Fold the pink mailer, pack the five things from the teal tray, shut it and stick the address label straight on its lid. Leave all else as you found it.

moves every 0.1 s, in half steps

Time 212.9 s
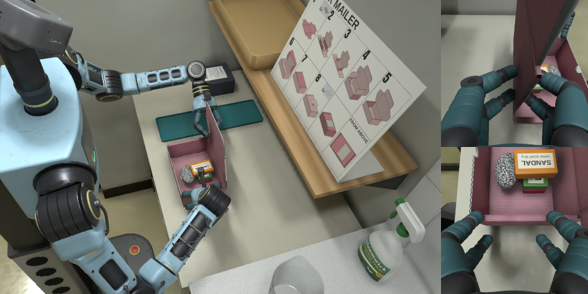C551 R495755405483581556594496533080t519453631i519549630m481540631r481460631e459722314 L502740456527552419405498468004t518518628i519498628m481496628r481512630e414716485

Rt499500500i500498501r500496500 Lt500493497i500517489m500519488r500473485
Rm500503500r500497500 Lt500492497m500520487r500472484
R500520496t499499500i500499501r500497500 Li500519488m500521487r500471484
Rm500502500 Lt500491497i500520487m500522486r500470483
Ri500498501m500503500r500498500 L498500504t500494498i500515491m500517490r500478489
Rt500500501r500498500 L495500515t500498500i500504498m500505498r500493498
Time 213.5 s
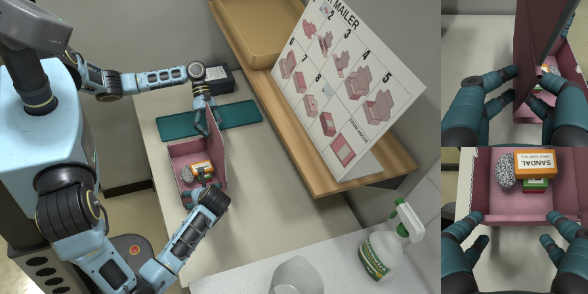C551 R495755405483581556594496533080t519453631i519549630m481545631r481455632e459722314 L502740456527552419405498468004t518518628i519498628m481496628r481512631e414716485

R500518496 L492500527t500501500i500498500m500499500r500501500
R502510492 L487502542500498500500t500503500i500497500m500497500r500503500
R503496488 L479506554t500506500i500493500m500493500r500507499
R509476476495502506500 L467510566t500522502i500469501m500471501r500524499
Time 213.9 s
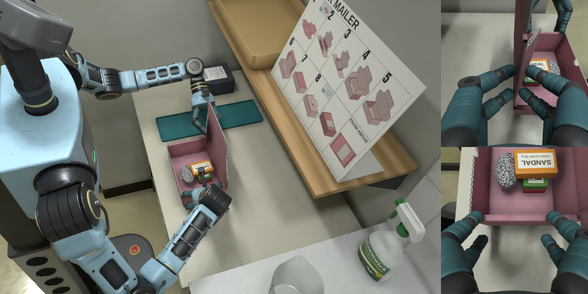C551 R496755405483581556594497533080t519452631i519548630m481546631r481453632e459722314 L500740462527552419406499467013t518522628i519493629m481492629r481515631e412715487

R522458462504502506500t499505500i500493501m500493500r500507500 L451514572504500502500t500514502i500475501m500479501r500512500
R550448442527500513500t500513499i500481500m500480499r500519499 L422516543514500504500t500520502i500470501m500475502r500518501
R578456433547500518500t500522498i500468497m500467495r500533495 L396520509525500507500t500519501i500476501m500477501r500520501
R492500503498500499500t500502500i500497500m500497500r500502500e500502504 L502496496498500499500t500513500r500519500
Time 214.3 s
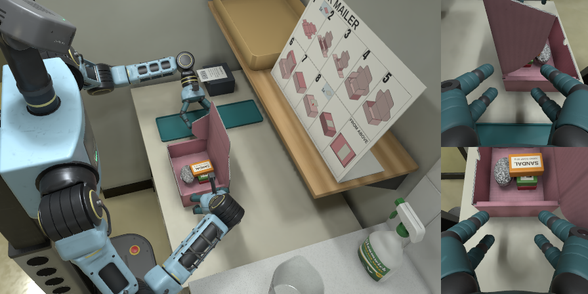C551 R503748397477573564594500533053t519464631i519533631m481531631r481468631e460720310 L489743471527558423406499466066t518544631i519462631m481465631r481535632e402714491

Rt500508500i500495500m500495500r500504500 Lt500504500m500487500
R460516532t500504500i500498500m500500501r500500501
Rt500511500i500495500m500496500r500505500
Rt500505500i500495500m500496500r500505500 Lr500501500
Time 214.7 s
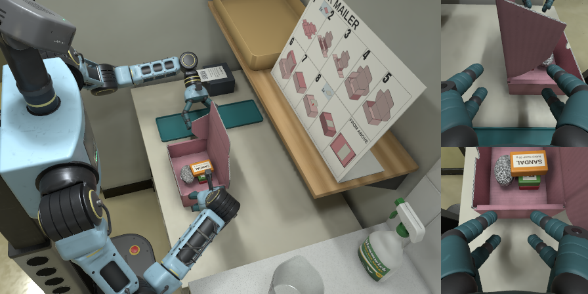C551 R499750401480579558594500533038t519472631i519527631m481526631r481473631e460721312 L495742471527553420406498467080t518548631i519452631m481453631r481548631e408714490

hold
R502498496503500499500t500510497i500484495m500484495r500517495 L493500497503500499500
R561494478529500509500t500503499i500496499m500497499r500504499 L440514487522500506500
R636488456563500521500t500500501i500501500m500502500r500498500 L373530473544500514500
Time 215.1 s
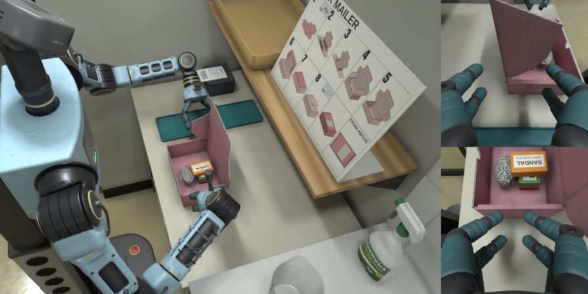C551 R501750400479577561594499533021t519480630i519517629m481517629r481483629e460720312 L492743470527556422406499467080t518548631i519452631m481452631r481548631e405714490

R667488459568502521500i500507502m500507502 L371536459558500518500
R654492487t500497501 L419534451556502517500
R608500509522502501500 L474534457541502512500
R566504515 L500534471
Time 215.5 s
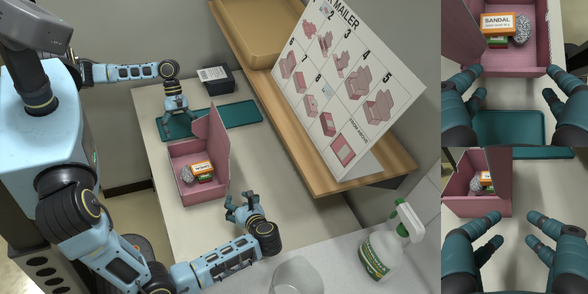C551 R526748396473553580594499533032t519476631i519524631m481523631r481476631e472717321 L476750463521580443406500466080t518548631i519452631m481452631r481548631e389712493

R531504510 L506532483
L500528491
L496526494
L495526496
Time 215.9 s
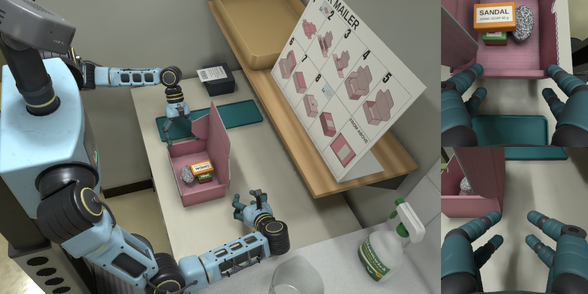C551 R530749398473552581594498533032t519476631i519524631m481523631r481476631e475715323 L477755461520582446406500467080t518548631i519452631m481452631r481548631e390713492

L498522499
L497520501
hold
Li500501500
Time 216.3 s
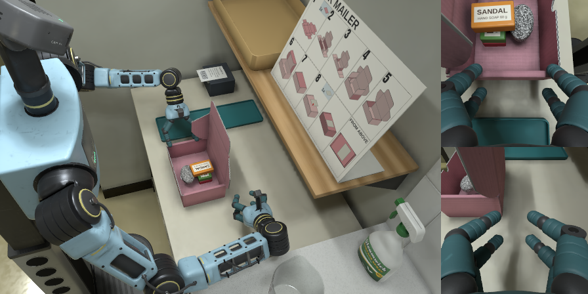C551 R530749397474553581595498533032t519476631i519524631m481523631r481476631e475715323 L477756461520581445406501467081t519548631i519451631m481452631r481548631e390713492

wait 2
Li500501501
L497514501
R501500503
hold
Li500502501
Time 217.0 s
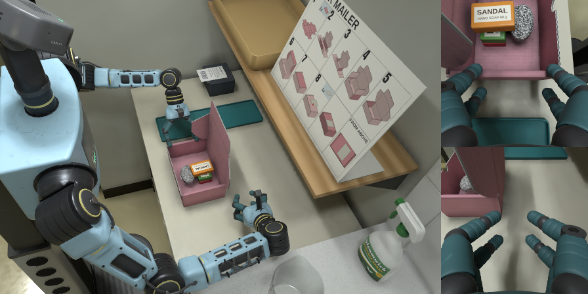C551 R531749397474553581595498533032t519476631i519524631m481523631r481476631e475715323 L477756461520581445406501467081t519548631i519452631m481452631r481548631e390714492

hold
hold
R509500513499500502500
R518504524 Lt498499501
R523504540
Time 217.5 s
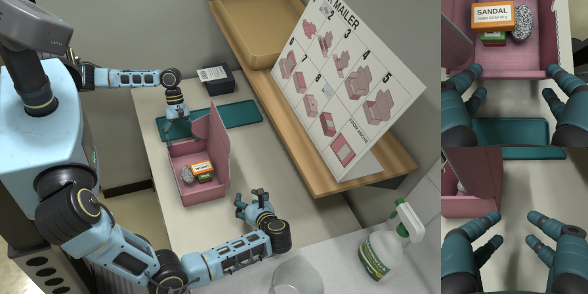C551 R532749400473553581595499533032t519476631i519524631m481523631r481476631e477714325 L477756461520581445406501467081t519548631i519452631m481452631r481548631e390714492

R521504550
R505502551
R486500544
R462500524
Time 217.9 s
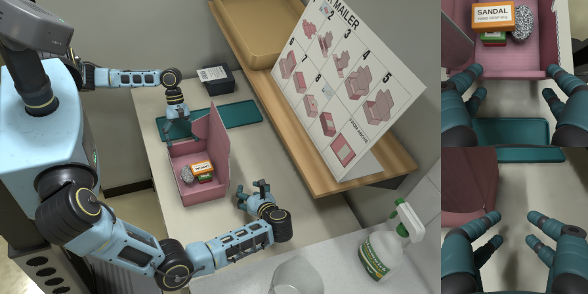C551 R533750407473553581594499533032t519476631i519524631m481523631r481476631e479713331 L477756461520581445406500467080t519549631i519452631m481452631r481548631e390714492

R446498506t500494500i500507500m500507500r500494500 Li500502500
R444498496t500486500i500514500m500515500r500486500
R453498496
R462498500
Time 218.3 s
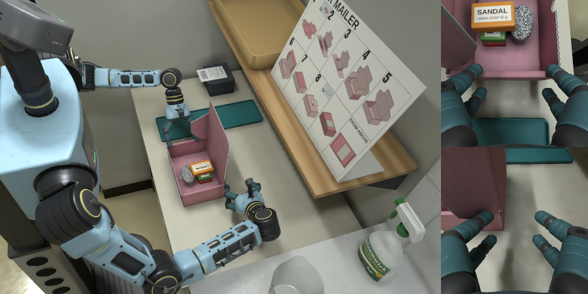C551 R525750407474553581595498532053t519465631i519535631m481535631r481465631e473717327 L477756461519581445406500467080t519548631i519452631m481452631r481548631e390714492

R463496504t500494500
R456492513
R451488519t500494499
R451482530t500494500
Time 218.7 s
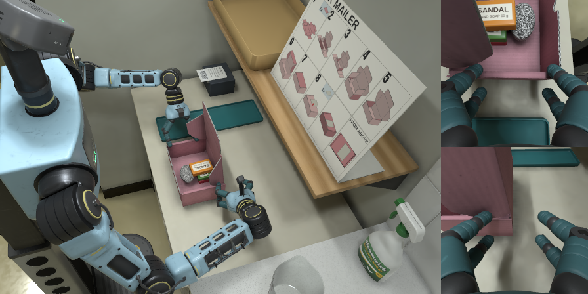C551 R518748409473553581595498532058t519463631i519537631m481538631r481462631e468720324 L477756461519581445406500467080t518549631i519452631m481452631r481548631e390714492

R454478536t500493500
R463474545 Lt500499500
R473472549 Lt501500499
R483472550t500498500 Li500499500
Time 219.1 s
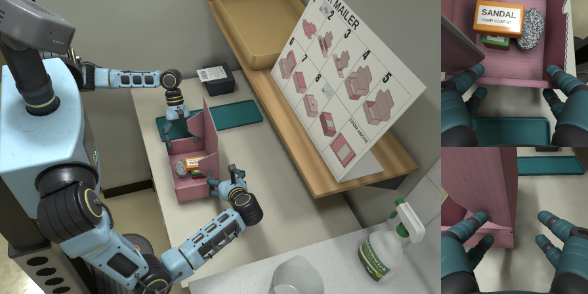C551 R512744416473553580594499533063t518459631i519538631m481538631r481462631e466721325 L477758462519582446406500467077t518547631i519454631m481452631r481549631e390714492

R495476548500500500500 Lr500499500
R502480543t500501500 Lr500499500
R505484536t500505500i500494500m500494500r500506500 Li500499500
R502490523t500512500i500488500m500488500r500512500
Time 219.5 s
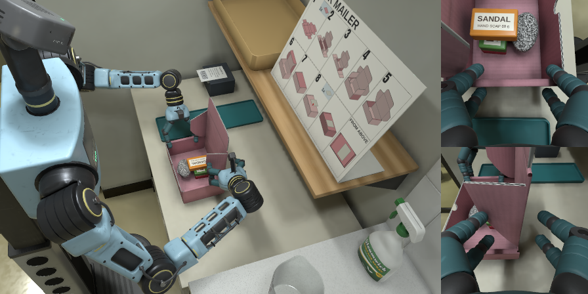C551 R512741423473553580594499533059t518460631i519536631m481536631r481464631e469721330 L477758462520582446406500466078t518547631i519453631m481452631r481548631e390714491

R499492513t500513500i500488500m500488500r500512500 Li500499500
Rt501498500i500488500m500488500r500512500 Lt500501500i500499500
R496496503i500488500m500488500r500511500
Ri500488500m500489500r500511500
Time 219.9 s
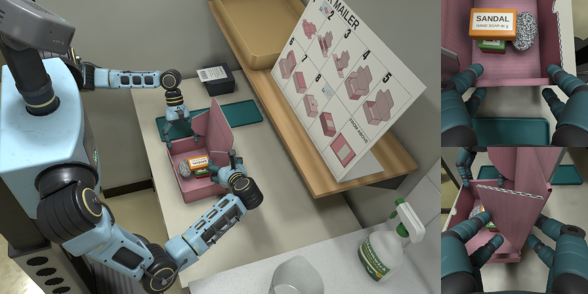C551 R512740425473553580594499533043t519462631i519522631m481522631r481478631e469720331 L477758462520582446406500466079t518548631i519453631m481451631r481548631e390714491

Rt500497500i500489500m500489500r500511500
Rt500509499i500495498m500495498r500505498
Rt500512499m500497498r500503498 Lm500501500
Rt500514499i500496497m500495497r500506497
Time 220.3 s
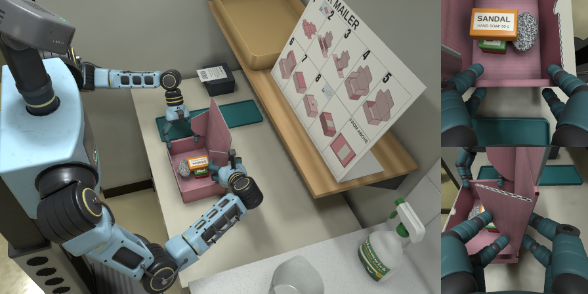C551 R512740425473553580594499533034t519467630i519517630m481516630r481485629e469720331 L477758462520582446406500466079t518548631i519453631m481451631r481548631e390714491

Rt500511499i500492497m500491497r500507497 Li500498499
Rt500509499i500489496m500489496r500508497
Rt500508499i500487496m500488496r500509497
Rt500508499i500487496m500488496r500511497 Li500499500
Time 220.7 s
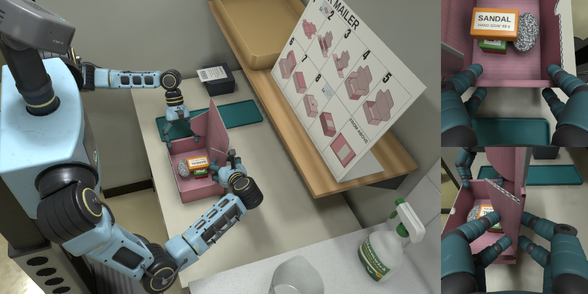C551 R512740425473553580595499533018t519476630i519510628m481510628r481489628e469720331 L477758461520582446406500467080t518548631i519452631m481452631r481548631e390714491

Rt500507499i500488496m500488496r500513495
Rm500489496r500515494
Rt500504499i500491496m500489495r500517492
Rt500505498i500490495r500514493
